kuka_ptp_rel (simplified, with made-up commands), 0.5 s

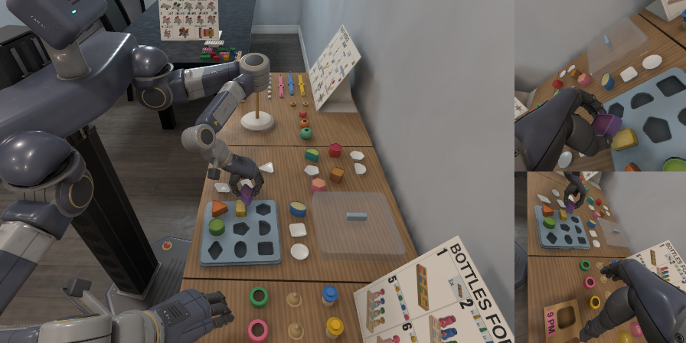R joints 85 80 -64 94 111 -93 -48, 400 -361 212, 0 0 -100, 50 86 0, 96, tips 15 -12 123, 21 106 124, 4 106 125, -13 107 122, -28 104 102. L joints 20 93 -101 123 57 -101 125, 384 78 98, 0 0 -100, -92 -39 0, 32, tips 15 -22 124, 24 -69 125, 6 -70 125, -10 -43 56, -22 -42 51. Torso joints 481. Camera 564 -514 759, -17 71 -68, 97 22 -2

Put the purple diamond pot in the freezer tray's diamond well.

R: PTP_REL {A1 -0.11, A2 0.34, A3 0.26, A4 -0.03, A5 0.26, A6 -0.14, A7 0.28}
L: PTP_REL {A1 -17.69, A2 3.57, A3 -1.49, A4 -6.39, A5 6.36, A6 -0.05, A7 7.04}
L: GRIP(17.2)
L: SET_thumb({thumb_x 0.8, thumb_y -1.7, thumb_z -0.9})
L: SET_middle({middle_x 0.3, middle_y 1.6, middle_z -0.9})
SET_torso({t1 -2.5})
